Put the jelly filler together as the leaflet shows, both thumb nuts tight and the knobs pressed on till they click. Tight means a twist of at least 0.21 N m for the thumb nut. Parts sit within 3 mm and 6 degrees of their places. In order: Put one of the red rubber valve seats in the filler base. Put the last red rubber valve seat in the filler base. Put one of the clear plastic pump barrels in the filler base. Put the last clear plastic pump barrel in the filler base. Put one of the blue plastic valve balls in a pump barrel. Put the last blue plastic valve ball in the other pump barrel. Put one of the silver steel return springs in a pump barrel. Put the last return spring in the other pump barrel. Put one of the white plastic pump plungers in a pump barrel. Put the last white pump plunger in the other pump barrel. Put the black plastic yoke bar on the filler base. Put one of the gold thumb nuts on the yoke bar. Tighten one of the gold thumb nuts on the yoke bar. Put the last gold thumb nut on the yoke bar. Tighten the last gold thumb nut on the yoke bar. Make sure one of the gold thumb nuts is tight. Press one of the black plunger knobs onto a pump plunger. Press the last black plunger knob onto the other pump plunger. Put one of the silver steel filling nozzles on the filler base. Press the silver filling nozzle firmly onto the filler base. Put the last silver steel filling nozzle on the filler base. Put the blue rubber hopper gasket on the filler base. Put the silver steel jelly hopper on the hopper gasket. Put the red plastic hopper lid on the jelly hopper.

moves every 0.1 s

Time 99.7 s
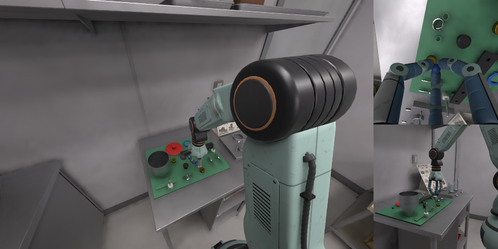C537 R512638352500600500483500599010t500488645i511507646m488507646e529519289

R528479514500494500500
R533485516500493499500
R537490517499493499500
R539492519500492499500
R540493521500492500500
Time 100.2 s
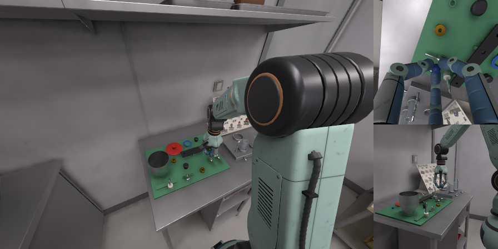C537 R531631361500600500470500595010t500488645i511507646m488507646e534518289

R539494520500493499500
R539494520500492499500
R539493520500492499500
R539494519500493499500
R539494519501493499500
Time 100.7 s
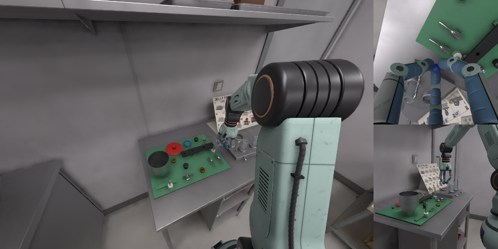C537 R553627371500600499456501590010t500488645i511507646m488507646e540521297

R540494520501492500500
R539495519500492500500
R539497518500492499500
R539498517500493499500
R540499518501493499500
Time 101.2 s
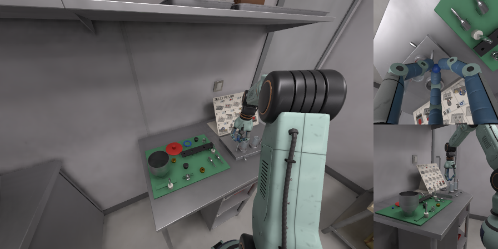C537 R575625381500600499444500583010t500488645i511507646m488507646e549526305

R540500518501492499500
R540500517500492500500
R541500517500492500500
R540500517500492499500
R539501517501493499500
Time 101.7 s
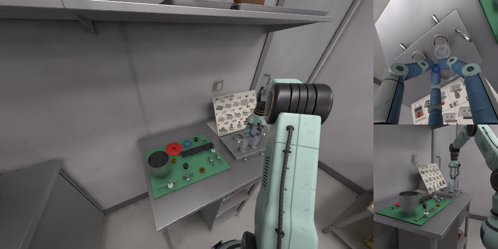C537 R597625391500600499432501573010t500488645i511507646m488507646e560535315

R538502517501493500500
R536505515500493500500
R528511512500494499500
R519515508
R509514504501499499500
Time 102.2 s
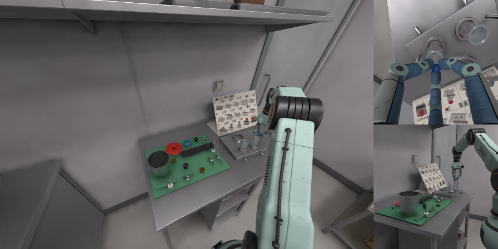C537 R612630397500600499425501566010t500488645i511507646m488507646e571547323

R503512501
R500512500
R500511500
R500507500
hold
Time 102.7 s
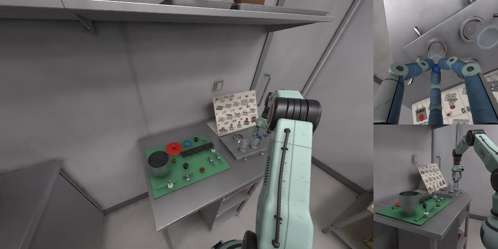C537 R612635397500600500425500566010t500488645i511507646m488507646e571549324

hold
Rt500511495i485492491m514492492
Rt500504498i494497497m505497497
Rt500499500i501500500m499500500
Rt500497500i503501500m498502500
Rt500495500i504502500m496502500
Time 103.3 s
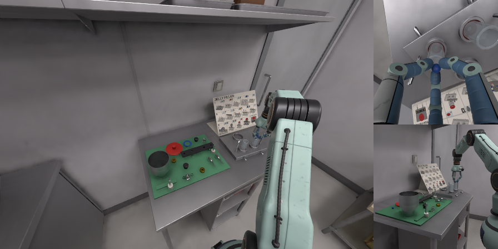C537 R612635397501600500425500566014t500486646i513508646m486508646e571549324

Rt500491500i507504500m493504500
Ri507504500
Rt500495501i506504501m496502501
Ri504503501
Ri501501501
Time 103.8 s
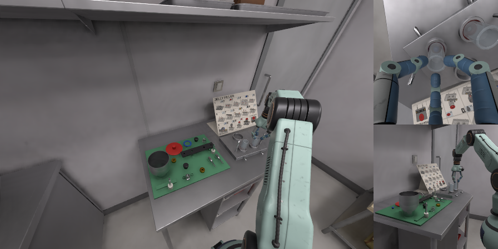C537 R612635397501600500425500566030t500477646i521512646m480511647e571549324

hold
Ri499499500
hold
R500498500
R500491500
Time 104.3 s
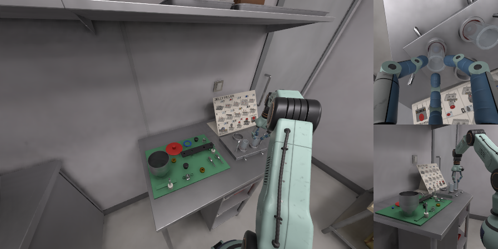C537 R612634397501600500425500566030t500477647i520512647m480511647e571549324

R500482500
R500478500
R501479500
R501487500
hold
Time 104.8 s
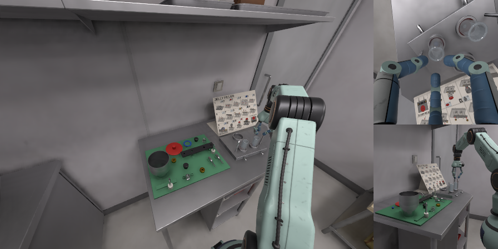C537 R613625397501600500425500566030t500477647i520512647m480511647e571546322

hold
hold
R480500497500494500500
R461500494500487500500
R452499493500485500500
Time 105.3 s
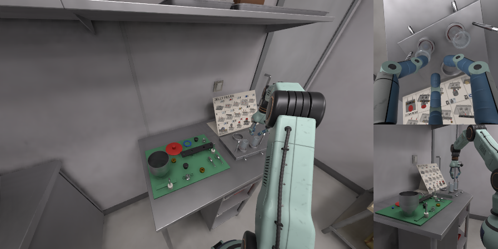C537 R602625395501600500418500557030t500477647i520512647m480511647e566542320

R453500493500486500500
R454501494500486501500
R454501494499485501500
R454500493499486500500
R453500494500486500500
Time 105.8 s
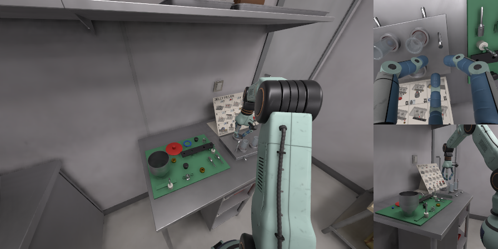C537 R576625392501600500406501533030t500477647i520512647m480511647e553534315

R452502496500486501500
R451504498500486501500
R450505498500486500500
R449505498500486500500
R449504498499486501500
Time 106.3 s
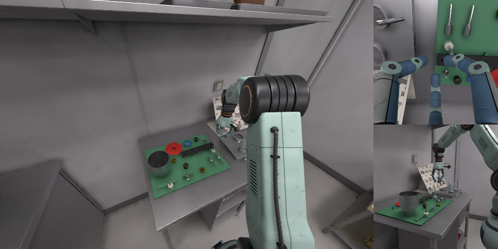C537 R549628391501600500400501507030t500477647i520512647m480511647e542530312

R450504500500486501500
R450505499500486501500
R450505498500486501500
R450505498500486500500
R449505499500486500500
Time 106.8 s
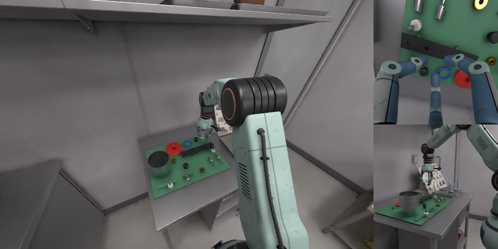C537 R522630391501600500402501480030t500477647i520512647m480511647e532531312

R449505499500486501500
R450505499500486501500
R451505498500486501500
R449505499500486501500
R450506498500486500500
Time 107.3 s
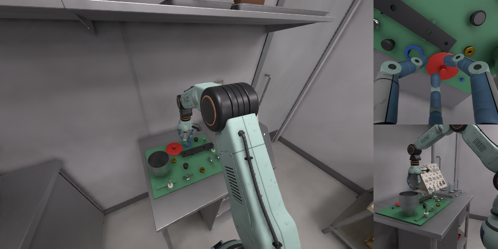C537 R494633390501600500411500455030t500477647i520512647m480511647e521536314

R450506498500486500500
R450506499500486501500
R450506500500486501500
R451507499500486501500
R454509498500487501500
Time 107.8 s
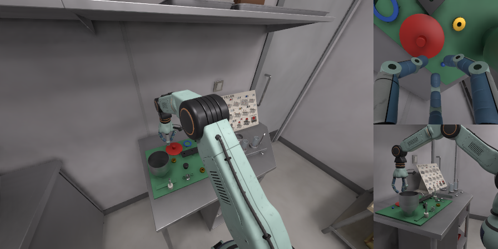C537 R467636390501600500426500433030t500477647i520512647m480511647e508545318

R464513498500490501500
R473517499501494501500
R480520499501495500500
R483522499500496500500
R489520499
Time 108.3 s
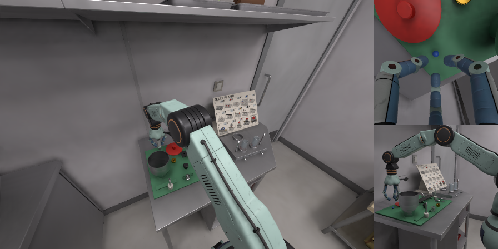C537 R454647389501600500434500425030t500477647i520512647m480511647e500554321

R497517500500499501500
R500516500
R500515500
R500509500
hold
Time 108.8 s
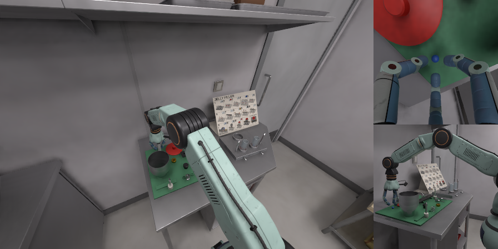C537 R454653389500600500434500425030t500477647i520512647m480511647e498557322

hold
R500506500
R500511500
R500513500
R500511500
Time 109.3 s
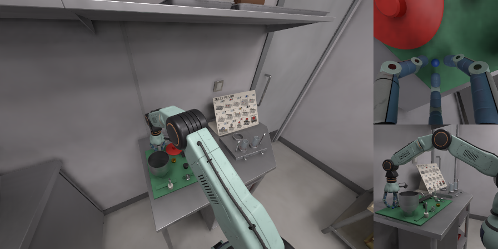C537 R454658389500600500434500425030t500477647i520512647m480511647e498559323

R500509500
R500506500
R500505500
R500505500
hold
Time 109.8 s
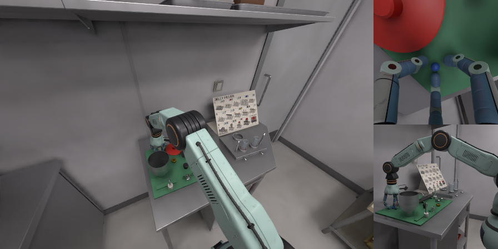C537 R453660389500600500434500425030t500477647i520512647m480511647e497560324

hold
Rt500510500i491495500m509495500
Rt500511495i486492493m514492493
Rt500522488i473484482m528484482
Rt500528481i466481471m534481471
Rt500526485i470483476m531483476
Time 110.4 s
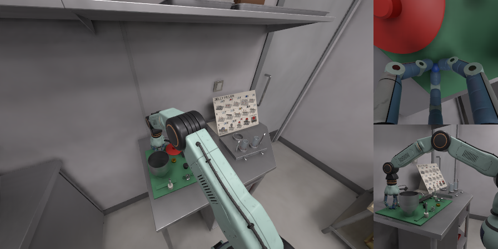C537 R454661389500600500434500425009t500487643i511506643m489506643e497561324

Ri471484477
Ri471483477m530483476
Ri470482476m530482475
hold
R500499500
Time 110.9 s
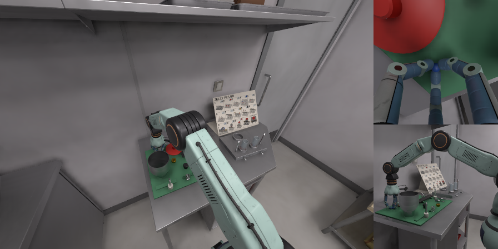C537 R454661389500600500434500425009t500488644i511506644m489506644e497561324

R500495500
R500489500
R500484500
R500481500
R500480500
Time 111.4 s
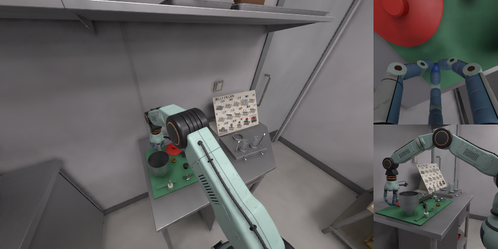C537 R454653389500600500434500425009t500487644i511506644m489506644e498558322

R500485500
hold
R500499500
hold
hold
R507488501500501500500
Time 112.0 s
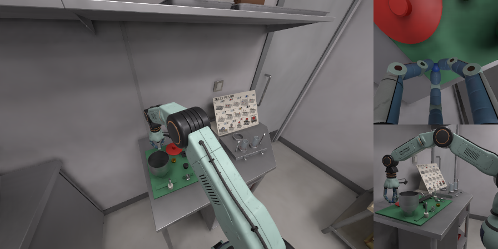C537 R454650389500600500434500425009t500487644i511506644m489506644e499556322

R515476503
R520472503500501500500
R522477503500501500500
R532482502500503499500
R543487500500505499500
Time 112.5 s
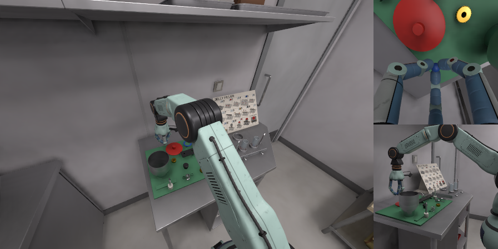C537 R465638390500600500432500427009t500487644i511506644m489506644e506547319

R550489498500506500500
R552491497500506500500
R552493498499506500500
R551494498499505499500
R551494498500506499500
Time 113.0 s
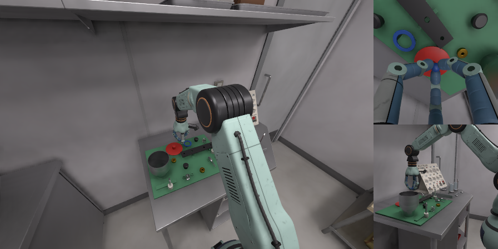C537 R493634389500600500424500435009t500487644i511506644m489506644e520536314

R552494498500506499500
R552493498500505499500
R553493498500506500500
R552494498499506500500
R553493498499506499500
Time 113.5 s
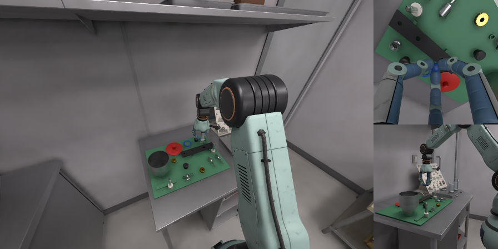C537 R522630388499600500417499444009t500487644i511506644m489506644e531530310

R552493499500505499500
R552493499500505499500
R551494498500506499500
R550494498500506499500
R547496500500505499500
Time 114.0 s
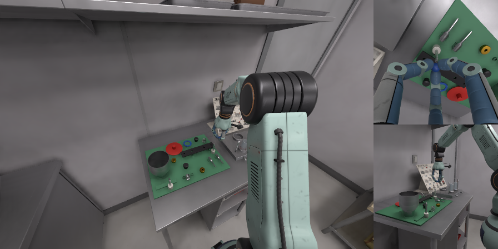C537 R550627386500600500412500453009t500487644i511506644m489506644e541528308

R543498503500504499500
R542499504500504500500
R542499504500504500500
R542500504500504499500
R542500504500504499500
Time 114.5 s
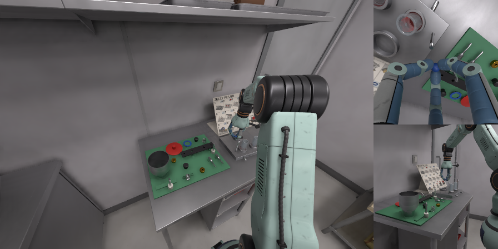C537 R574626388500600500408500460009t500487644i510506644m489506644e550530311

R540501504500504499500
R537503504500504499500
R527509503
R516514502
R507514501500500500500
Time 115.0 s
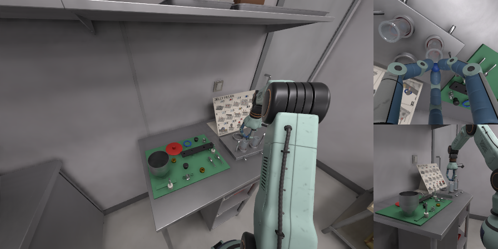C537 R591630389500600500407500464009t500487644i510506644m489506644e558535315

R501511500
R499511500
R499510501
hold
R500501500
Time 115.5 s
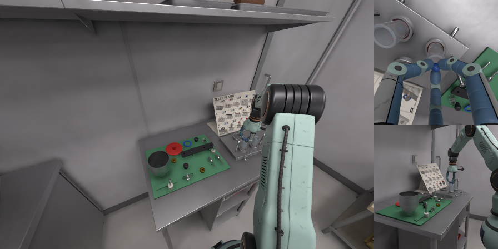C537 R591635390500600500407500464009t500487644i510506644m489506644e559537317

hold
hold
Rt500519489i477486483m524486483
Rt500507496i492495495m509495495
Rt500499500i501500500m499500500
Rt500497500i503501500m498501500
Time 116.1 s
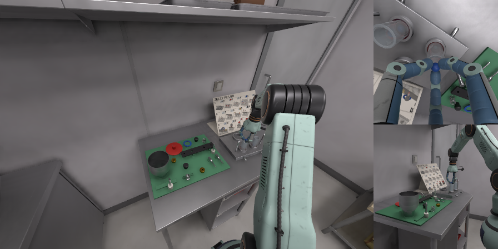C537 R591635390500600500407500464012t500485645i512507645m487507645e559537317

Rt500496500i503502500m496502500
hold
Rt500498500
Rt500497501i504502501m497502501
Rt500496501i504502501m497502501
